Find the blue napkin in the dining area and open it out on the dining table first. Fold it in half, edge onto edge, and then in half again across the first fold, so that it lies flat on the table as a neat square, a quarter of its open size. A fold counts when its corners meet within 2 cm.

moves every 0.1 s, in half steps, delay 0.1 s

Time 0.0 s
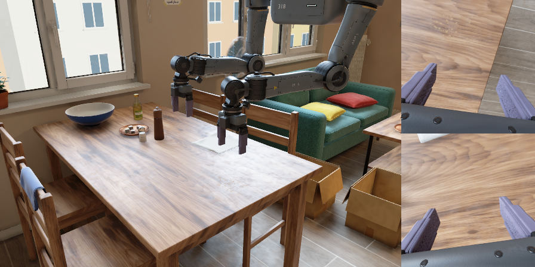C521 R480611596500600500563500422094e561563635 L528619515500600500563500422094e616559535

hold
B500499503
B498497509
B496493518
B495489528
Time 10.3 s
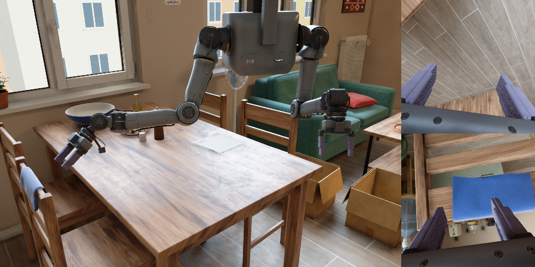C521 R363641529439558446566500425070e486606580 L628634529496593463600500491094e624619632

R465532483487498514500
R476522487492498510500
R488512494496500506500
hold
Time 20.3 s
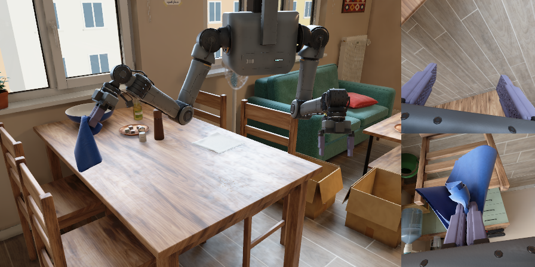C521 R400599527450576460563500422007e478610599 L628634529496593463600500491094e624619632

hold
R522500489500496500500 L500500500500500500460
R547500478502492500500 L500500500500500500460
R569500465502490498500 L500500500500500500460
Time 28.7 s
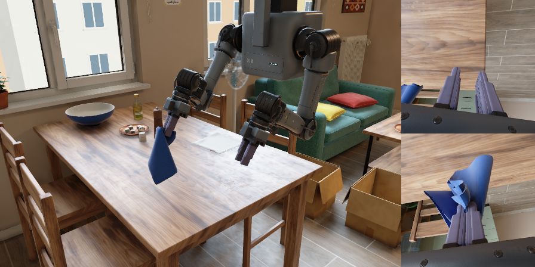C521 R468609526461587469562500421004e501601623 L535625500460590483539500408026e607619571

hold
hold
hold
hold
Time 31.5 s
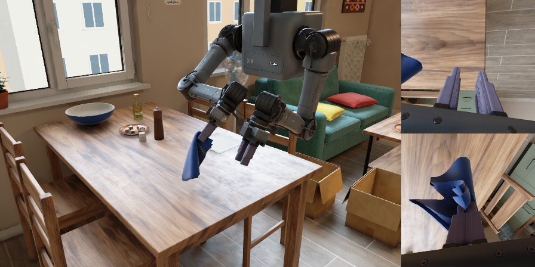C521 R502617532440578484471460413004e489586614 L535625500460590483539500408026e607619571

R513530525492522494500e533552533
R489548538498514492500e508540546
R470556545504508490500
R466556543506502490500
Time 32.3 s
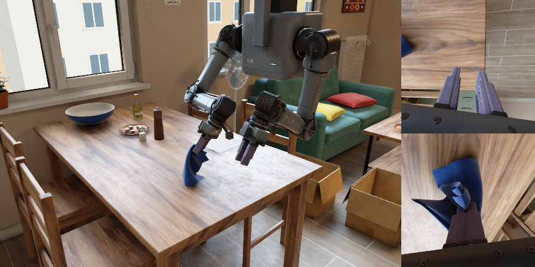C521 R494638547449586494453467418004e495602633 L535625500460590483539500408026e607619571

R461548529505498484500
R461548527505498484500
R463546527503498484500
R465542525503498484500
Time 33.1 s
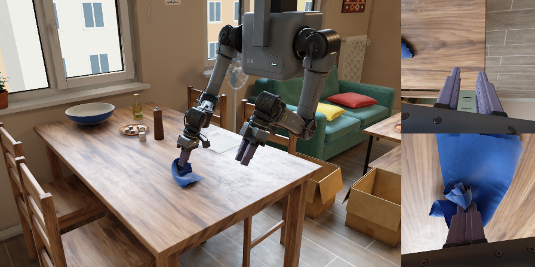C521 R479656558472596499450484415004e510613646 L535625500460590483539500408026e607619571

R475522517507500484500
R475520517505500482500
R477522517505500482500
R479522515507500486500
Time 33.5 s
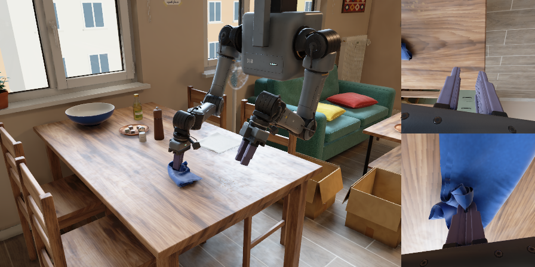C521 R473661561485599503448495414004e516615643 L535625500460590483539500408026e607619571

R486514509504500490500
R494508506
hold
hold
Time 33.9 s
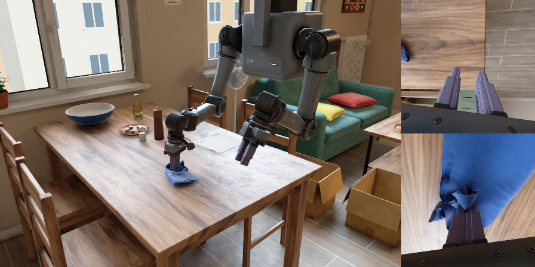C521 R471663563492600505449500414004e518614640 L535625500460590483539500408026e607619571

R500504502
R500504502502500502536
hold
hold
hold
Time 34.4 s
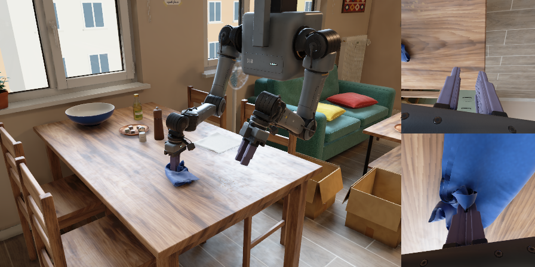C521 R471663563491599505449500414004e517614640 L535625500460590483539500408026e607619571

hold
hold
hold
hold
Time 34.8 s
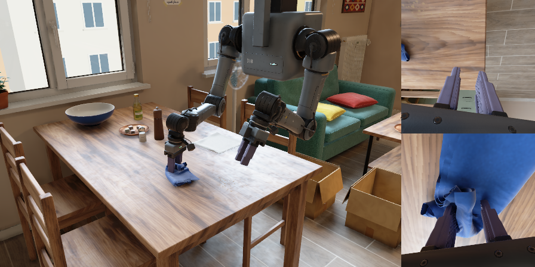C521 R471663563491599506449500414039e517614640 L534625500460590483539500408026e607619571

hold
R496482504490500508500
R494462508481498517500
R500454508481494519500
R506456500483488519500
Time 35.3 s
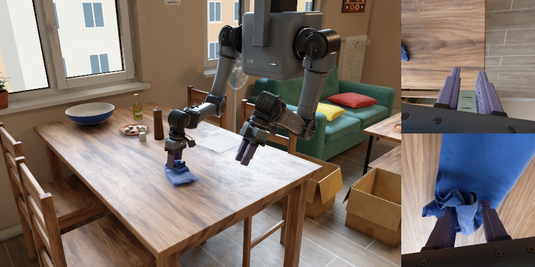C521 R470659564485599498449491414040e518616645 L535625500460590483539500408026e607619571

R514470491491478514500
R525486483502468506500
R531494479506464504500
R531494477506464504500
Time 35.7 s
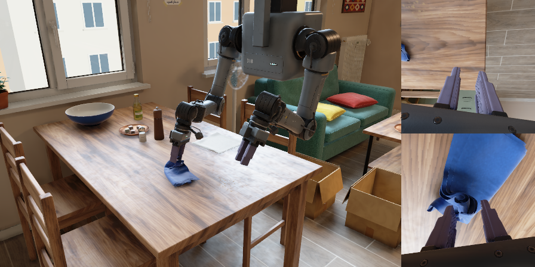C521 R473653562476596489465481408040e517617652 L535625500460590483539500408026e607619571

R529494479508466504500
R529494479508466504500
R529494479506464504500
R529492479506464502500
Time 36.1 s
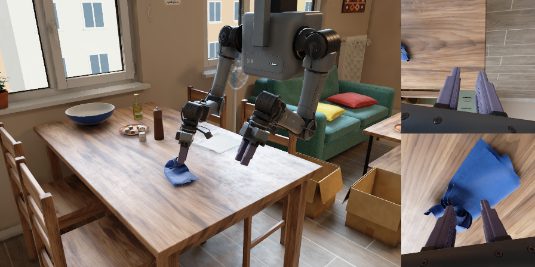C521 R480651558476596487492485401040e518616650 L535625500460590483539500408026e607619571

R531494479506466502500
R529494479506466504500
R529494479506464504500
R529494479506464504500
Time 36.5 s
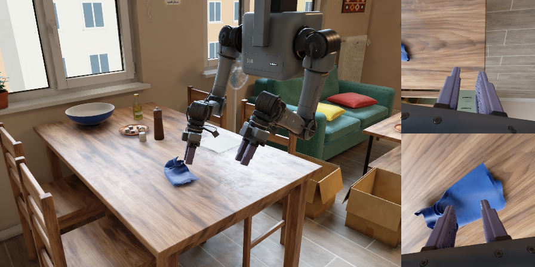C521 R487650553477596485519490402040e519616647 L535625500460590483539500408026e607619571

R531494479508466504500
R531494481508466504500
R529494481506466504500
R527494483506468502500
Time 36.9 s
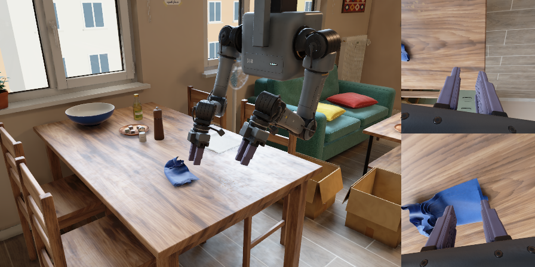C521 R494648548478596484546496411040e520616644 L535625500460590483539500408026e607619571

R521496485504476502500
R514496489502484502500
R508498496502490502500
hold
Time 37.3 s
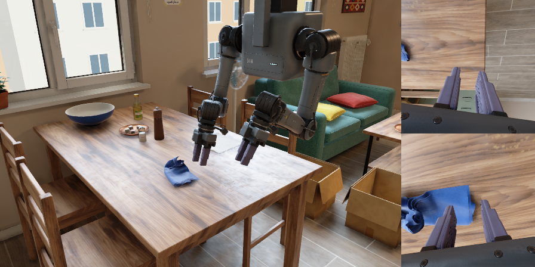C521 R498647545479596483562500421040e522616641 L535625500460590483539500408026e607619571

hold
hold
R488514498504504492486
R476530499509508486500
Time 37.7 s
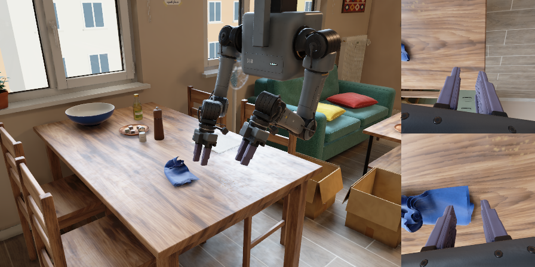C521 R498648545479596484563501422040e522616641 L535625500460590483539500408026e607619571

R470540499513510482500
R464546499515512481500
R466544499513510480500
R470540499511510482500
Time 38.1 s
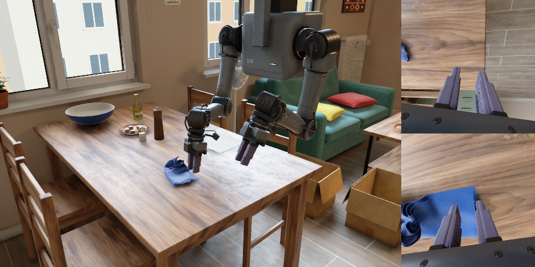C521 R491657545492600495556500417026e525614633 L535625500460590483539500408026e607619571

R482532499508506488500
R492526502504502494500
R496520500
R498518502500502500500
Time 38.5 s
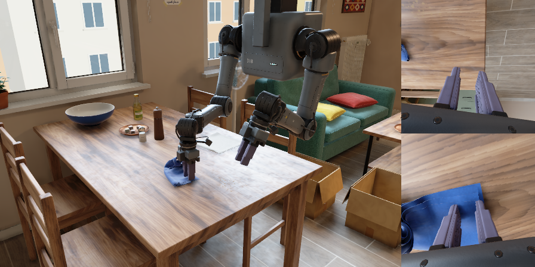C521 R488664545500600500553500415026e525612627 L535625500460590483539500408026e607619571

R500512502
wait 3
R502510504502500500490
R502510504502500500490
R500510502502500500490
hold
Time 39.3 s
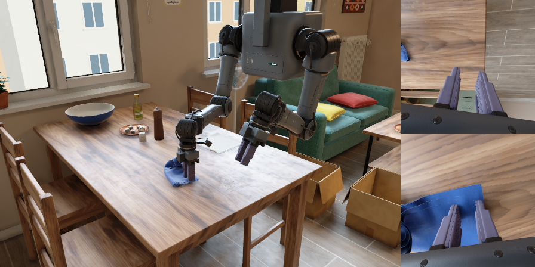C521 R487664544500600499553499415026e525612627 L534625500460590483539500408026e607619571

R502510504
R502510504
hold
hold
R502510504502500500490
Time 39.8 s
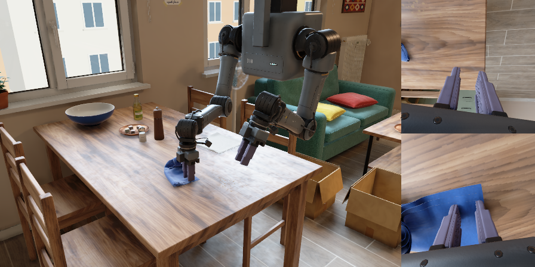C521 R487664544500600499553499415023e525612627 L534625500460590483539500408026e607619571

R502510506502500500492
R500510506502500500492
R502510504502500500492
R502508506502500500495
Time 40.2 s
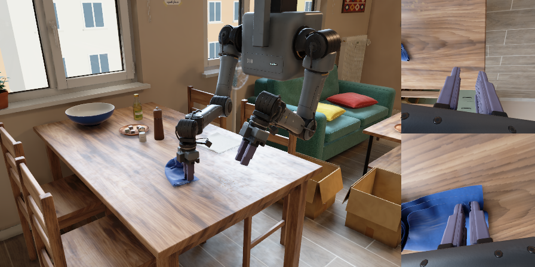C521 R487665544500600499553499415006e525612627 L534625500460590483539500408026e607619571

hold
hold
hold
hold
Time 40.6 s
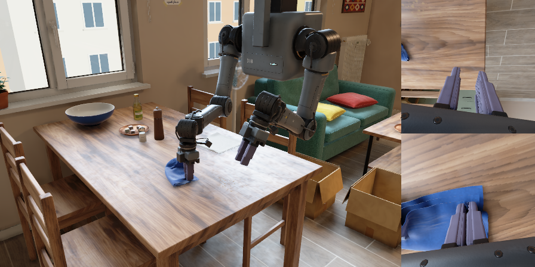C521 R487665544500600499553500415002e525612627 L534625500460590483539500408026e607619571

hold
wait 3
R500508504
hold
hold
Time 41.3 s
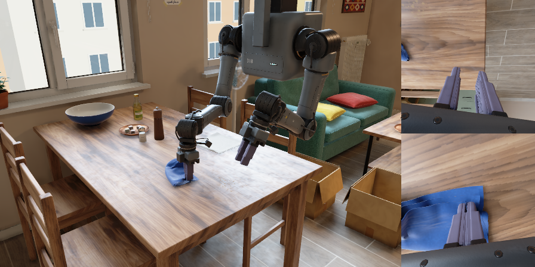C521 R487665544500600499553500415002e524612627 L535625500460590483539500408026e607619571

R494490510496500508500
R485470517489500516500 L498502504
R475456523483498517500 L483510521500494498500
R467452525483496515500 L467520537502488498500
